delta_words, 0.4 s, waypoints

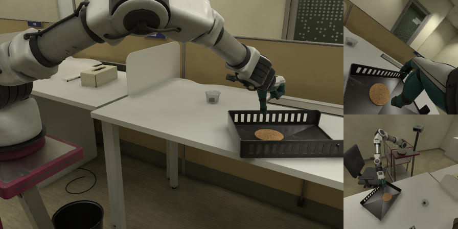R 314 352 954, 24 93 29, 57 -37 73, 70, tips 15 4 124, 24 89 125, 6 89 125, -10 40 66. Camera 504, 0 38 93, 100 1 0

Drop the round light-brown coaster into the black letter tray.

done
